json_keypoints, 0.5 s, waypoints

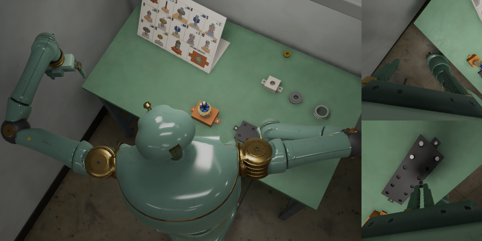R 188 -325 930, 0 0 -100, -92 -38 0, 10. L 393 419 1251, 0 0 -100, 0 -100 0, 110. Base. Camera -265 -117 2548, 34 8 -94, 0 -100 -9
{"right": {"points": [187.5, -324.3, 1050.3, 201.5, -319.0, 930.3, 173.8, -330.5, 930.3]}, "left": {"points": [393.2, 418.9, 1370.9, 393.3, 353.9, 1250.8, 393.1, 483.9, 1250.9]}, "base": [0.0, 0.0, 0.000]}

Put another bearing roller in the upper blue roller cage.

{"right": {"points": [263.1, -160.5, 1085.6, 270.7, -153.8, 965.6, 254.6, -166.0, 965.6]}, "left": {"points": [394.1, 419.2, 1370.5, 394.1, 354.2, 1250.5, 394.0, 484.2, 1250.4]}, "base": [0.1, 0.1, 0.000]}
